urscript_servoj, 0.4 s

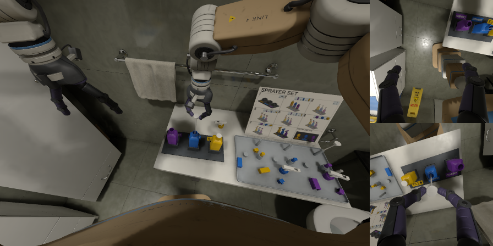R joints 115 -6 -120 73 -65 33 110, 427 -62 296, 0 0 -100, 49 87 0, 22, tips 0 -18 146, 0 20 147. L joints 146 31 -124 113 -71 42 -105, 343 258 425, 0 0 -100, 0 -100 0, 126, tips 0 75 146, 0 -74 147. Torso joints 623. Base. Camera 91 -1 685, 61 -2 -79, -3 -100 0
servoj([2.0158, -0.1123, -2.0955, 1.2779, -1.1344, 0.5810, 1.9163]) # right
rq_move(211) # right
set_thumb([0.000, -0.018, 0.146]) # right
set_index([0.000, 0.020, 0.147]) # right
servoj([2.5466, 0.5345, -2.1625, 1.9722, -1.2360, 0.7298, -1.8296]) # left
rq_move(0) # left
set_thumb([0.000, 0.075, 0.146]) # left
set_index([0.000, -0.074, 0.147]) # left
set_torso([0.623])
set_base([0.000, 0.000, 0.0000])

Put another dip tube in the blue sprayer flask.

servoj([1.8689, -0.1119, -2.1281, 1.2699, -1.0748, 0.4461, 1.9272]) # right
rq_move(240) # right
set_thumb([0.000, -0.014, 0.145]) # right
set_index([0.000, 0.014, 0.145]) # right
set_base([0.000, 0.000, -0.0004])
